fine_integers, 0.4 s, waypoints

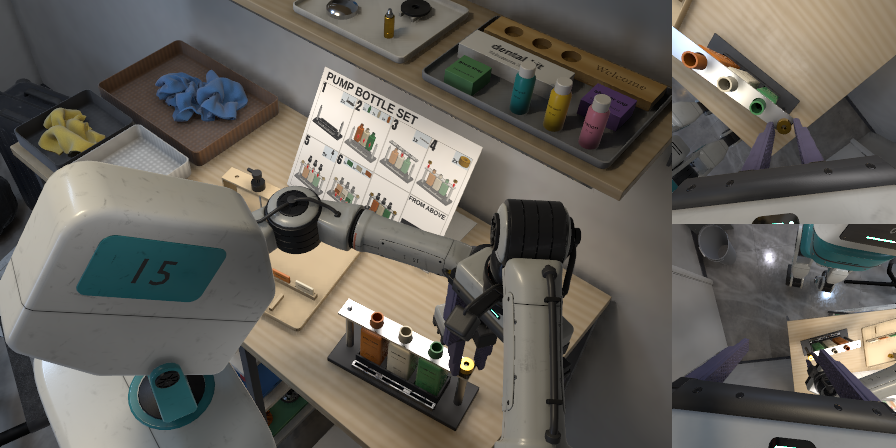R 396 -194 470, 0 0 -100, 0 100 0, 128. L 537 -41 152, 1 0 -100, 95 -32 1, 35. Base. Camera 16 -464 1226, 35 57 -74, 84 -54 -1
39563,-19433,46957,27,31416,9,12800,53731,-4078,15217,25537,18232,70,3506,0,0,0

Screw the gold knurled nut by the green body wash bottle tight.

39559,-19448,47059,29,31419,11,12800,53731,-4078,15217,17993,25706,88,1906,-7,-14,-1
